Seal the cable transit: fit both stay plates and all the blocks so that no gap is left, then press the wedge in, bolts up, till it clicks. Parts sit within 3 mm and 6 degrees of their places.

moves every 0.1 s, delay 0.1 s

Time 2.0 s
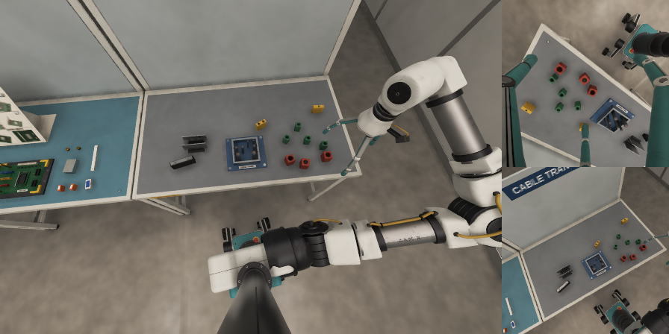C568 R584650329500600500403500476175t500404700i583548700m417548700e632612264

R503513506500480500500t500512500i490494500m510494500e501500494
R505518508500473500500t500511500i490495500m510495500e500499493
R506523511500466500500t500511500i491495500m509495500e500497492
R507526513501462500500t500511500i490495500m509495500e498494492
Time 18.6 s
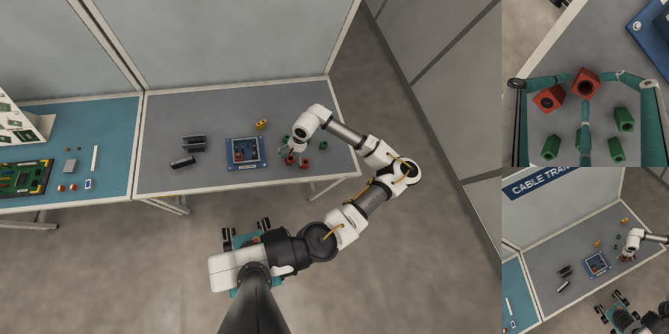C568 R549722352500600500465500594057t500465699i531518700m470518699e624654306

Rt500505500i495497500m505497500
Rt500511500i490494500m510494500
Rt500512500i489494500m510494500
Rt500501500i497498499m502499500
Rt500501499i493497497m507497498
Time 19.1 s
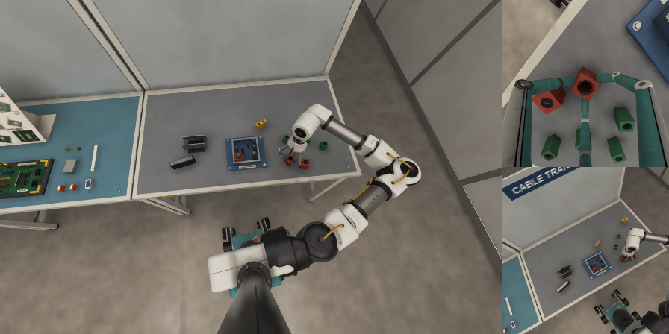C568 R549722352500600500465500594041t500475699i525514700m475513700e624654306

Rt500502498i491496497m508496497
R500498498t500506498i489495497m511495497
R500497498
R499493498t500505500
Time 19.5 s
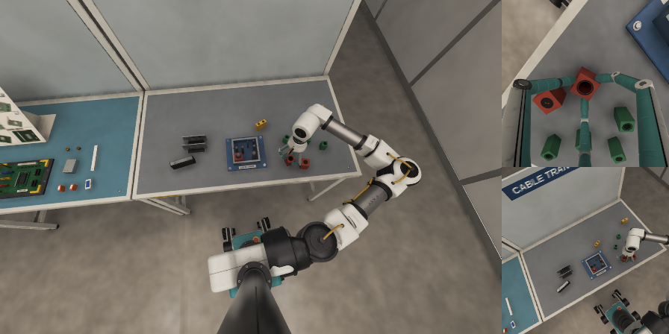C568 R549722352500600500465500594040t500475698i524512699m476512699e625654306

R499488499
R499479499
R499469499
R496458499501502500500
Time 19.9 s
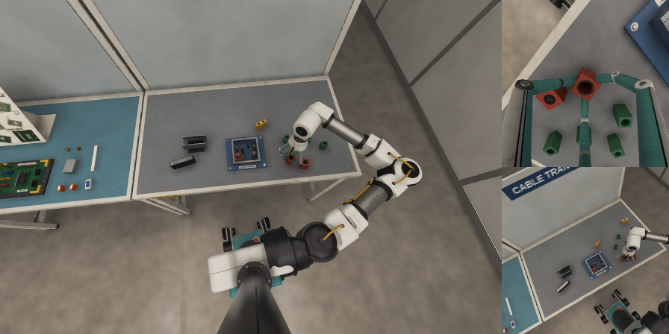C568 R549717352500600500465500594039t500476699i524512699m476512699e624652306

R490449500501504500500
R476449500500506499500
R458457502500508499500e471485535
R442471504500509499500t500503499i489496498m512497498
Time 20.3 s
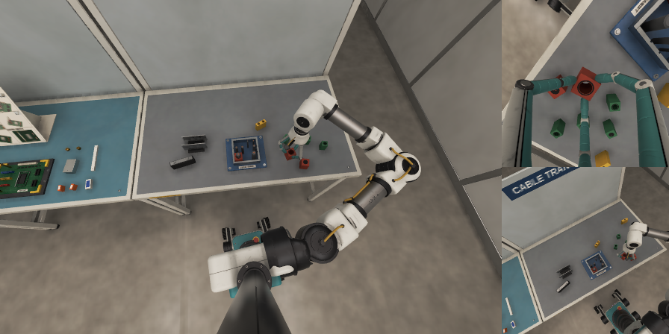C568 R543701353500600500471500596039t500476699i524512699m476512699e619648313

R433484505500510500500
R431493504500510500500
R433498504500510500500i489497497m511497497
R438500503500509500500
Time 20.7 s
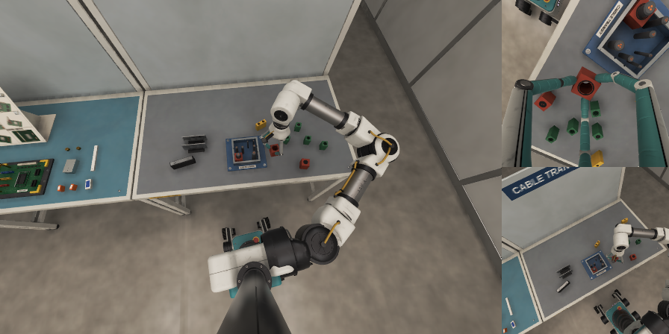C568 R521697354501600500482500598039t500476699i524512700m476513700e602645328

R446502503500507501500i488498497e461498525
R457504502500505501500e469498518
R467505501
R478504500
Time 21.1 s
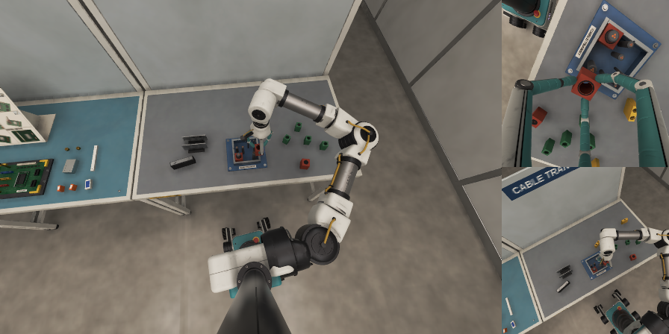C568 R506698355501600499489501599039t500477699i524513699m476513700e590644336

hold
R496500499
hold
R499499499501500500500m511498497
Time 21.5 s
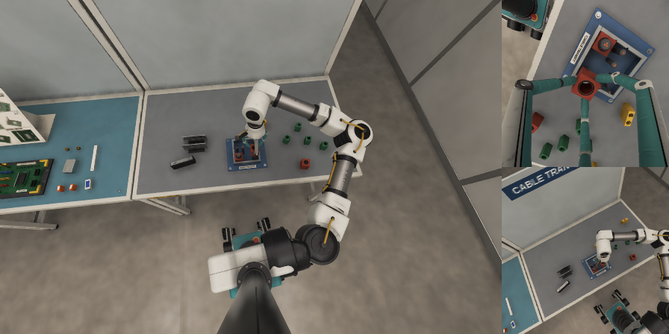C568 R503699355500600500489500599039t500477699i524513699m476513700e587644337

hold
hold
R499499498
R499501498500501500500
R499504498
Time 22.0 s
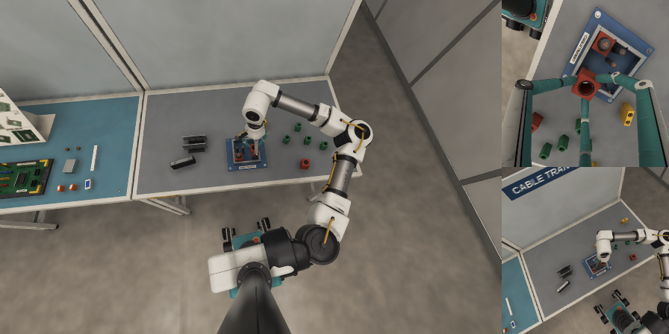C568 R503699355500600500489500599039t500477699i524513699m476513699e587644337

R499507499t500502500
R499509499
R499511499
R499512498i488498497
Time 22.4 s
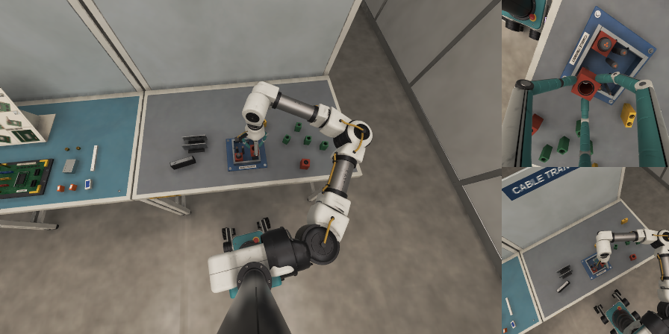C568 R503702355500600500490500600039t500476699i524513699m476513699e588646337

R499512498
R499511499
R499511499
R499511499m512498498
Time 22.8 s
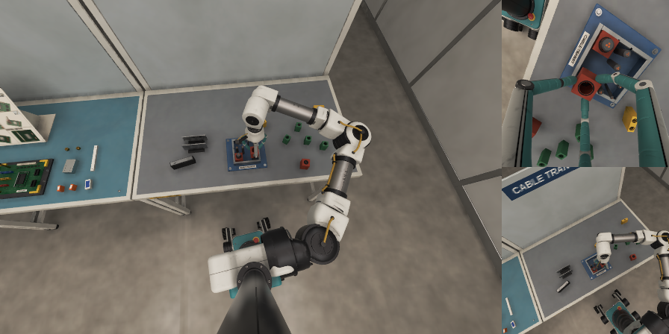C568 R503706355500600500490500600039t500477699i523513699m475513699e588648337

R499512499
R499512499
R499512499t500501499
R500513499
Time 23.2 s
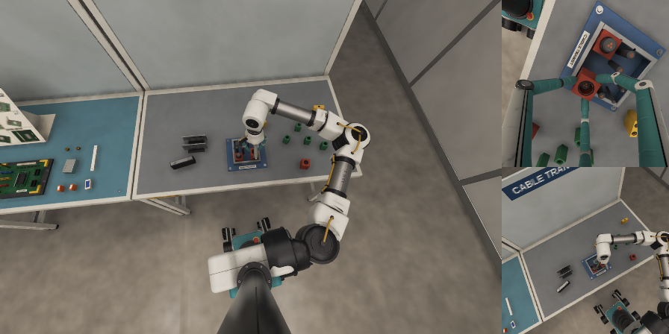C568 R503711355500600500490500600039t500477699i523513699m475514700e588650337

R500514499
R500514499
R500513498t500501500
R500511498
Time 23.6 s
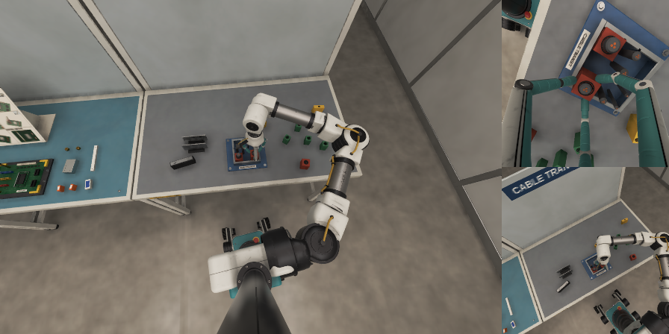C568 R503716356500600500490500600039t500476698i523513699m475513700e589652337

R500510498
hold
R499503499
hold
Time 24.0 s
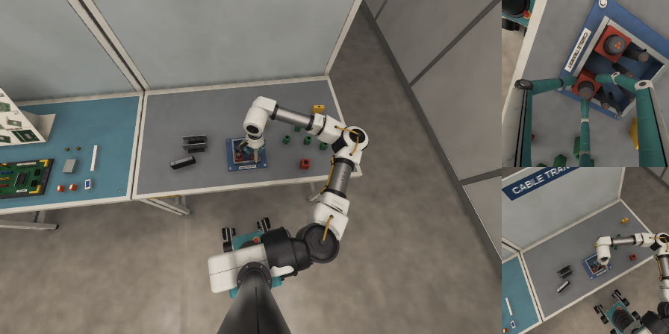C568 R503719355500600500490500600039t500476698i523513699m475513700e589654337

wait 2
Ri494499499m506499499
R499498498t500499500i500500501m500500501
R499497499i501501500m499501500
R499495499t500498500i501501500m499501500
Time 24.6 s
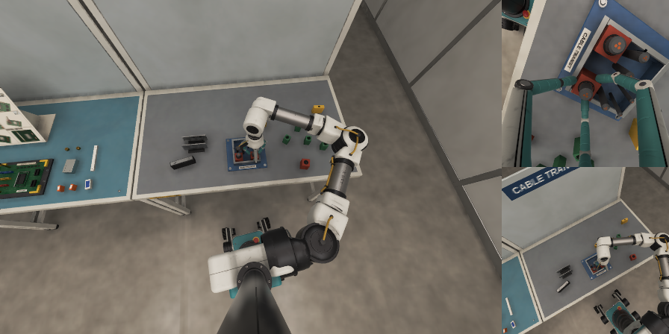C568 R503719355500600500490500600041t500476698i525514700m474514700e589654337

R500488499t500497500i501501499m498501499
R499479499500501500500t500497500i502501500m498501500
R496468499500507500500t500497500i502502500m498501500
R492462500500515500500t500496501m499501500
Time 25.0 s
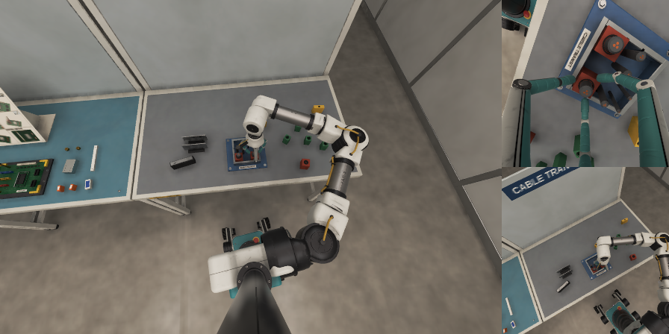C568 R503715356500600500491500600046t500473699i526515700m472515700e588651337

R482466502500526500500e483482507
R473476503500534499500t500497501
R465487505500540499500
R461495506500542500500
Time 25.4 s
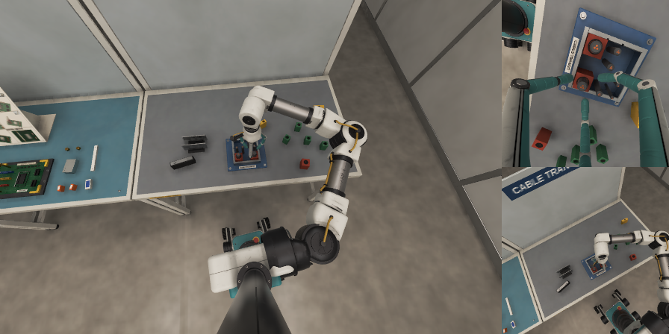C568 R497705357501600500521500598051t500469700i527516700m472516700e580646341

R460498506501543500500
R461499506501543500500
R461498506501543500500
R461499506501543500500
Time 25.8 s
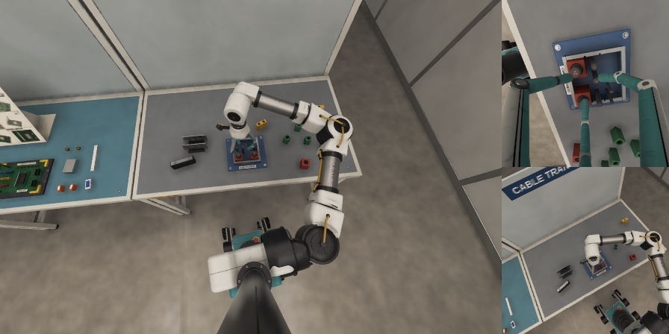C568 R484705359501600499565500576051t500468700i527516700m472516700e568645344

R461499506501543501500
R461499506501544501500
R461499506501544500500
R461499506501543500500
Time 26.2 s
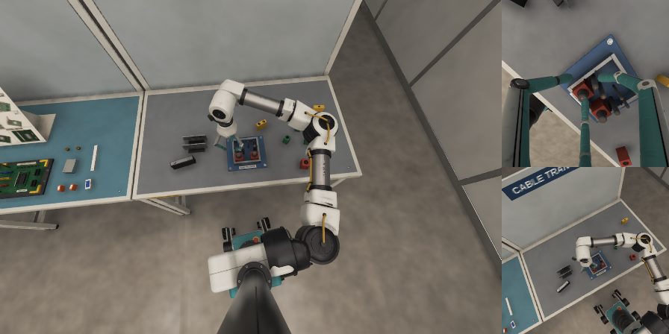C568 R471705362500600500594500535051t500468700i527516700m472516700e556645346

R460499506501543500500
R460499506501543500500
R461499506501543500500
R461499505501543500500
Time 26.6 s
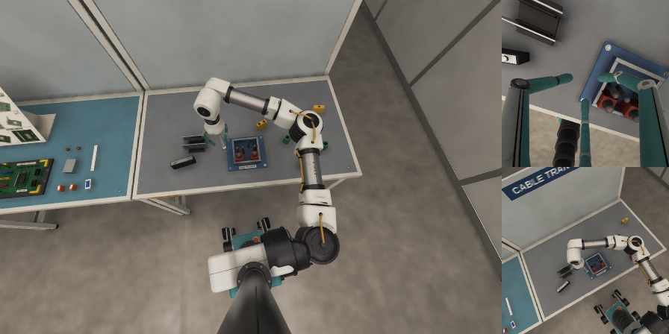C568 R458705364501600500599499485051t500468700i527516700m472516700e542644346

R461499505501543501500
R461499506501543501500
R461499506501543501500
R461500506501543500500
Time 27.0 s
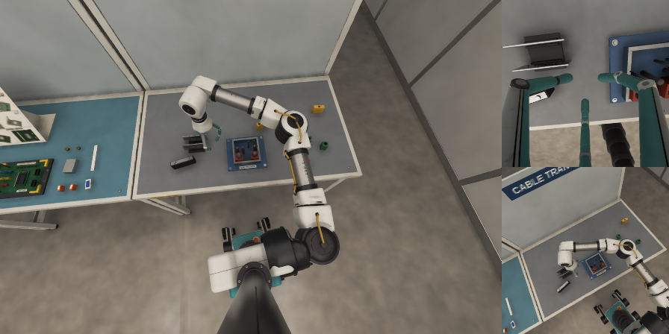C568 R446705367500600499579499439051t500468700i527516700m472516700e529643345

R461502506501543500500
R462506506501543500500
R466510505501540500500
R470513504501536500500
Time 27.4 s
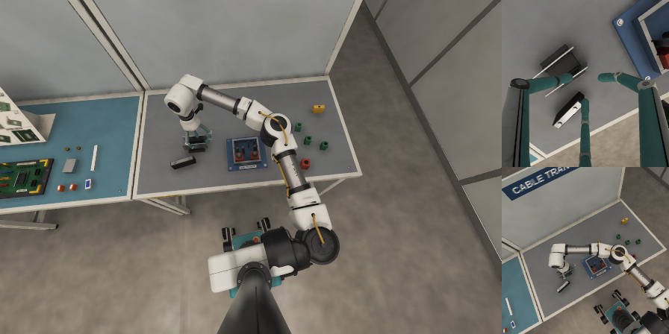C568 R433706369500600500540499408051t500468700i527516700m472516700e515643341

R476515503501527500500
R481515502501518501500
R489511501501509501500
R495505500
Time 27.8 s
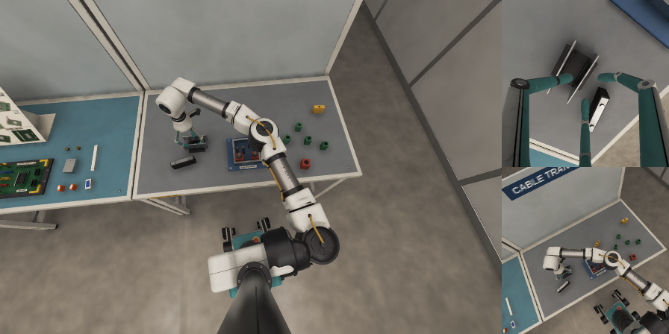C568 R425711371500600500510500401051t500468700i527516700m472516700e508646338

hold
hold
R499500499t500503500i497498500m503499500
R499502499500499500500t500509500i492495500m508496500
R499505498t500512500i489494500m511494500
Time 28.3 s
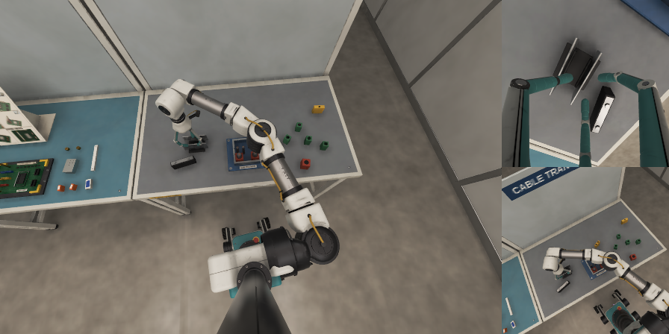C568 R425712371500600500509500400048t500470700i526515700m473515700e508646338

R500508498500498500500t500504499i495497499m506497499
R500511498t500514496i483490494m518490494
R500513499t500501500i499499500m502499500
R499513499t500510498i489494497m511493497
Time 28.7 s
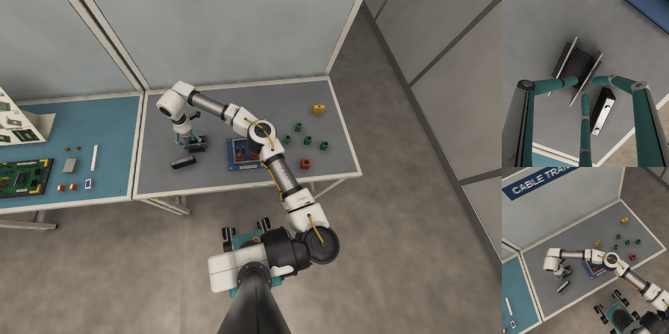C568 R425715371500600500511500401015t500484697i511506697m489507697e508648339

R499511498t500496502i506504503m494503503
R499507498
hold
Ri503501501
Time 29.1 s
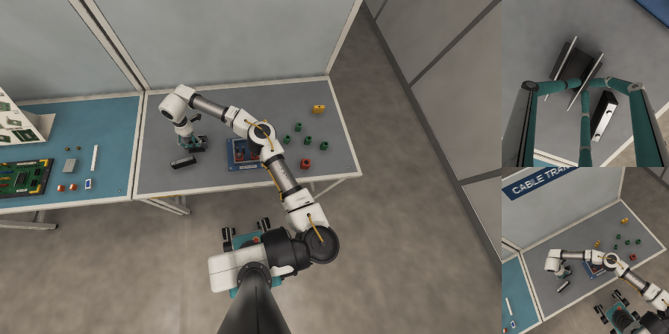C568 R425719371500600500511500401022t500482699i515509699m485508699e508650339

Rm499501500
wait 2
Rt500504500i495498500m504498500
hold
Rt500504500i495497500m504497500
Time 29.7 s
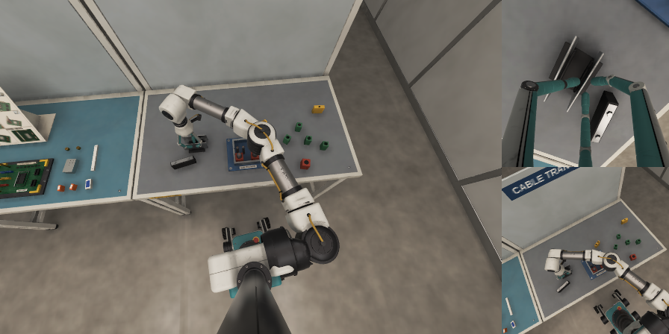C568 R425719371500600500511500401017t500485699i513508700m487508699e508650339

Rt500504500i496497500m504497500
Rt500504500i496497500m504497500
Rt500504500i495497500m504498500
Rt500504500i495497500m504498500
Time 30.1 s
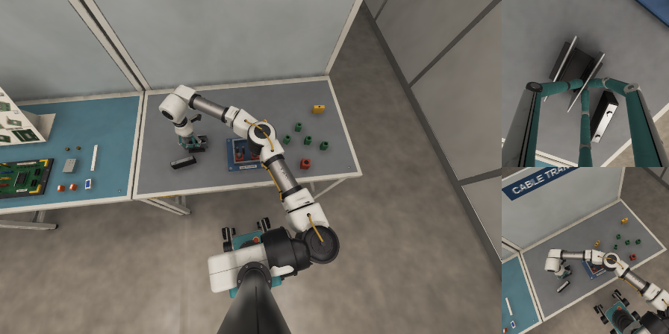C568 R425719371500600500511500401007t500489699i508505700m491505699e508650339

Rt500499500i495497500m504498500
Rt500499500i495497500m504497500
Rt500504499i496497498m503498499
Rt500510497i492495495m508496496
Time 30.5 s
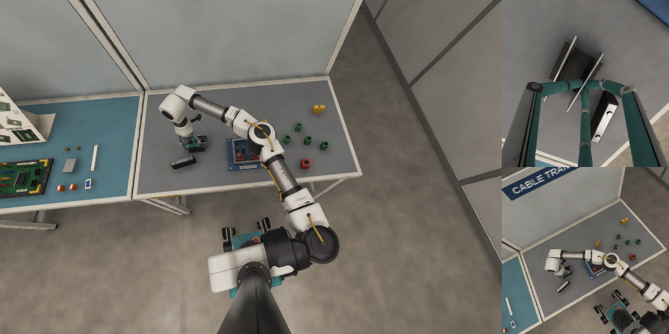C568 R425719371500600500511500401003t500488700i504503701m494503700e508649339

Ri492495495m508496496
R500495499i491494495m508495496
R500488498i492494497
R500478498
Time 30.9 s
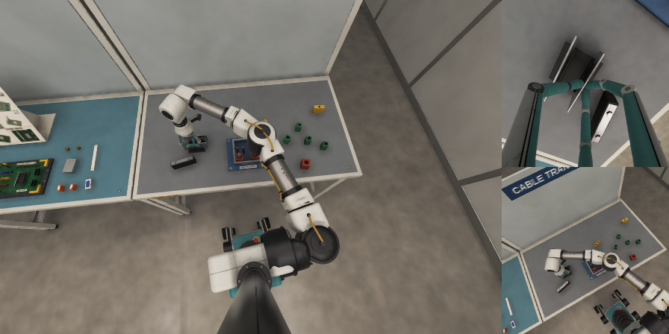C568 R425718371500600500511500401001t500491699i504503699m495503699e508649338

R500468498
R502458498
R506448498
R519448495
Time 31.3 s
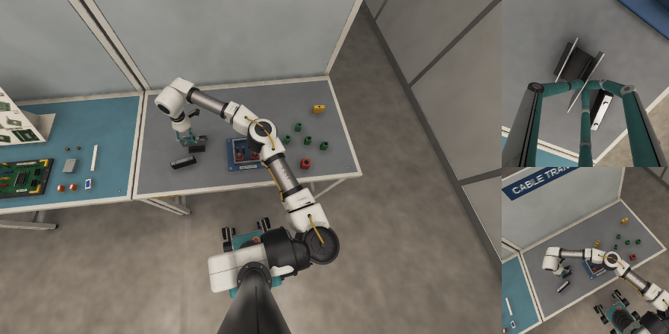C568 R426706371500600500511500401001t500491699i504503700m495503699e509642338

R537457492
R555472490
R566485489
R570493488
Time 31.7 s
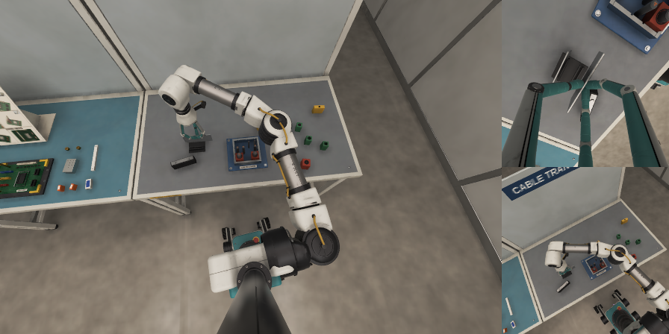C568 R441694368499600501511501401001t500491699i504503700m495503699e526637343

R570497488
R570499487
R569500487e568503501
R568500487
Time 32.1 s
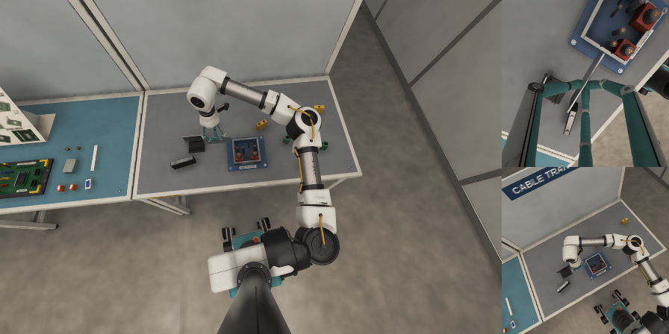C568 R464694364499600501511501401001t500491699i504503700m495503699e550639346

R566500488
R560501489
R551505490
R539509492
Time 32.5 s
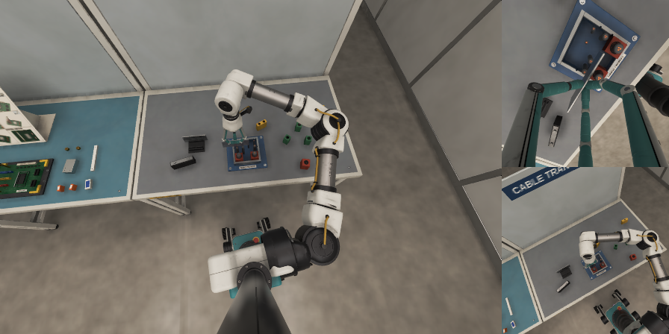C568 R485694361499600501511501401001t500491699i504503700m495503699e570640343

R528511494
R518509496
R509505497
Ri491494496
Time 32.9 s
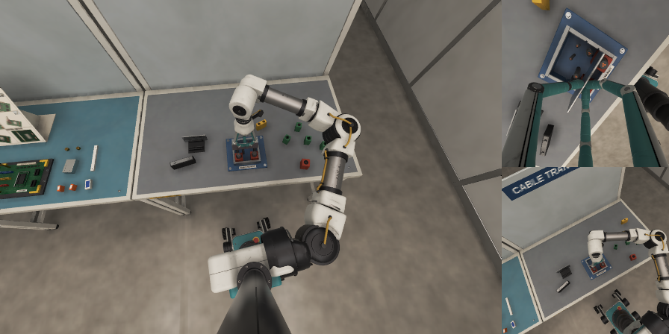C568 R492698360500600500511500401001t500491699i504503700m495503699e578642341

hold
hold
R499505500499500501500
R500511500499500503500
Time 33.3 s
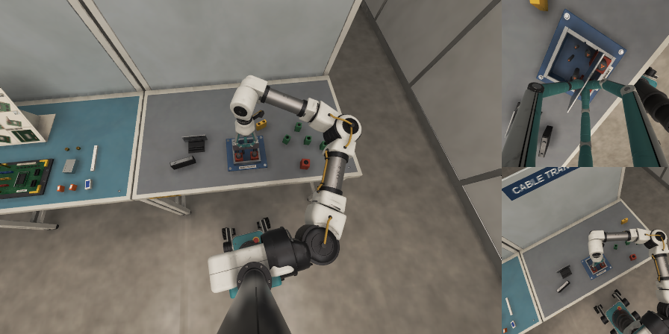C568 R493699360500600500511500401001t500491699i504503700m495503699e578642341

R501517501499501504500
R501518500
R500517499500501502500
R499515497
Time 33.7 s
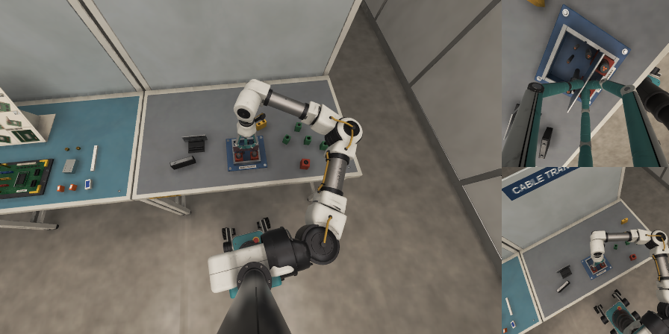C568 R493705360496600499510499401001t500491699i504503700m495503699e581646340

R499511497
R500508496
R499507497
R499506498
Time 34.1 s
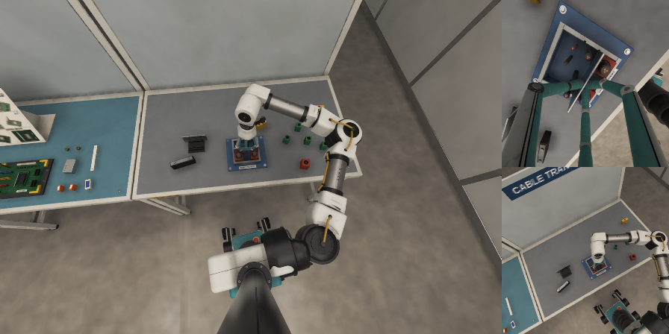C568 R493708359496600499510499400001t500491699i504503700m495503699e581648340

R499504499
R500502499
R502500499
R503500499500499500500
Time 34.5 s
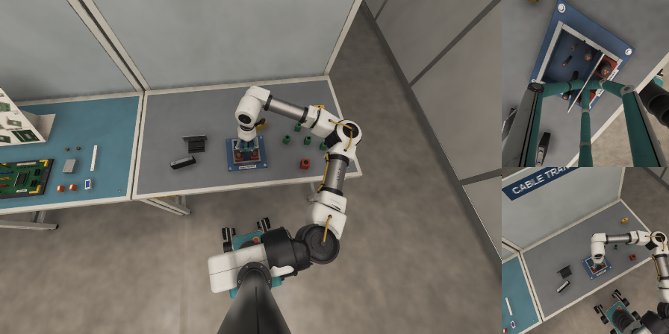C568 R493710359495600499510499400001t500491699i504503700m495503699e582649340

R502500499500498500500
hold
R499501499501498499500
R499502499501499498500
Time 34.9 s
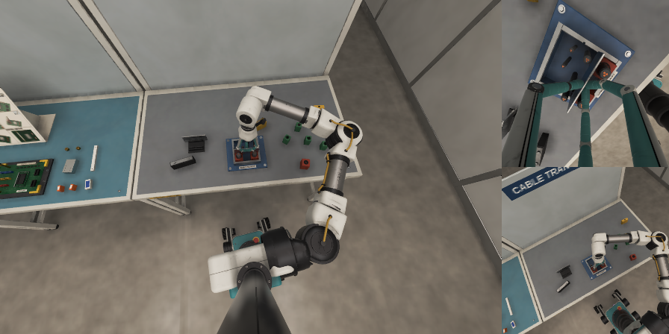C568 R494710360496600499512499401001t500491699i504503700m495503699e582649340

R498503498501500497500
R497503498501501497500
R496503498501501497500
R495502498501501497500
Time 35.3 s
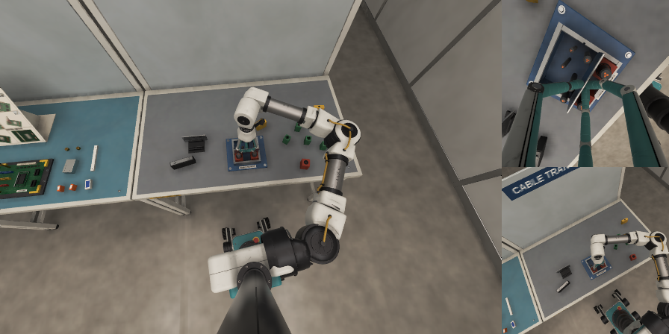C568 R493712359499600500512500401001t500491699i504503700m495503699e580649341

R496501498501501498500
hold
hold
hold
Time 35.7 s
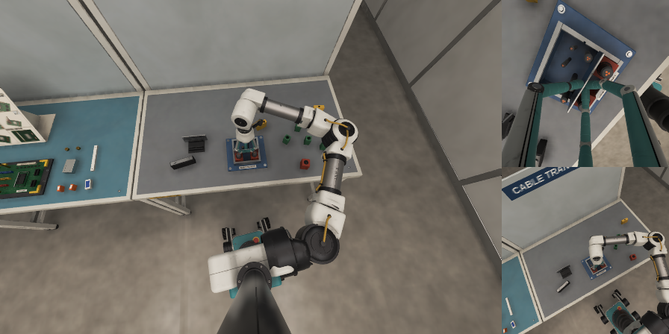C568 R493713359501600501511501401001t500491699i504503700m495503699e579649341

R499504499
R499509499
R499512499
R499511499
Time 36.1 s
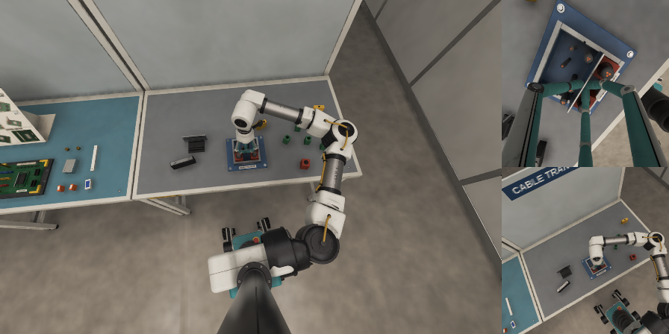C568 R493715359501600501511501401001t500491699i504503700m495503699e579650341

R499507498
hold
hold
Rt500506498i494496497m506496498
R499499499t500502499i498499499m502499499
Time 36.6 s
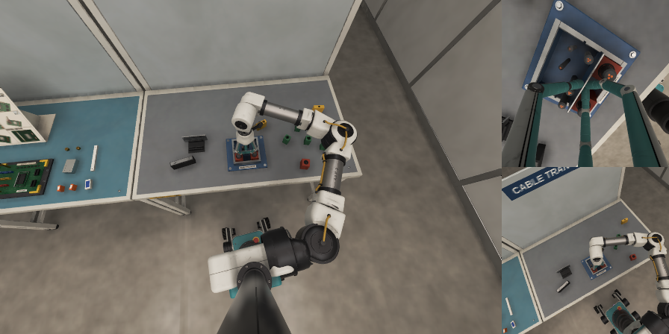C568 R492717359500600501511501401001t500491699i504503700m495503699e579651341

R499498499t500499500i501500500m499500500
R499496499t500499500i501501500m499501500
R499490498t500498500i501501500m498501500
R499483498t500498500i502501500m497501500
